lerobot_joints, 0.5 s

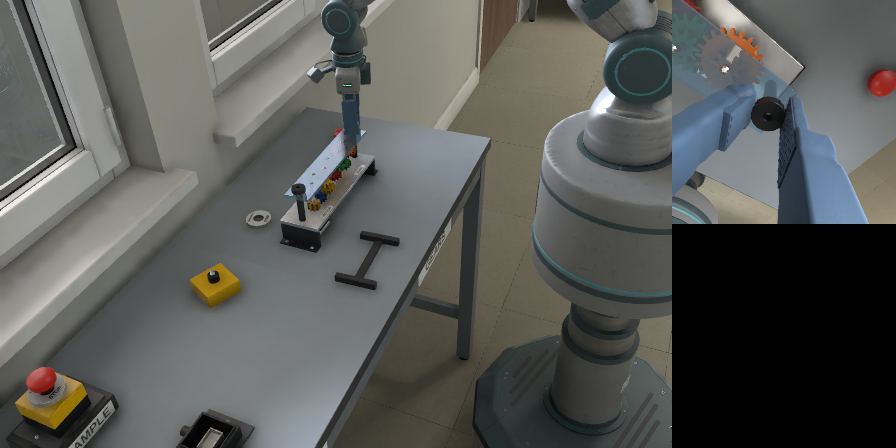R joints -19 38 103 -4 38 163, 556 174 128, 3 -3 -100, 64 -77 5, 25. Torso joints 170. Base. Camera -342 1108 858, 57 -55 -61, -73 -68 -8
{"j1.pos": -19.4, "j2.pos": 37.6, "j3.pos": 103.3, "j4.pos": -4.1, "j5.pos": 37.9, "j6.pos": 162.7, "grip.pos": 28, "t1.pos": 169.9, "forward.pos": 0.0, "left.pos": 0.0, "turn_left.pos": 0.0}

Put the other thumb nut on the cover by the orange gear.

{"j1.pos": -19.6, "j2.pos": 37.5, "j3.pos": 103.4, "j4.pos": -4.9, "j5.pos": 37.7, "j6.pos": 163.1, "grip.pos": 40, "t1.pos": 169.9, "forward.pos": 0.0, "left.pos": 0.0, "turn_left.pos": 0.0}
